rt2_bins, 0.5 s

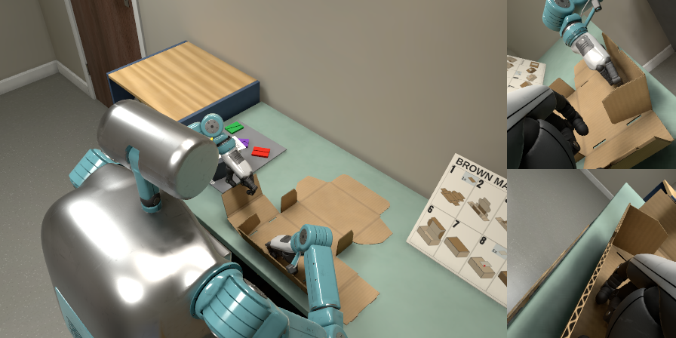R 402 -26 -3, 0 -3 -100, 5 100 -3, 25, tips 16 19 106, 17 75 105, 6 44 73. L 453 201 99, 1 -8 -100, -13 99 -8, 27, tips 16 -18 106, 16 -76 108, 6 -44 74. Base. Camera -238 -596 1146, 50 54 -67, 73 -68 0

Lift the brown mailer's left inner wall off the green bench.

0 128 128 128 128 128 128 183 128 128 128 128 128 128 128 128 128 130 103 128 194 136 118 183 128 128 128 128 128 128 128 128 128 128 128 128
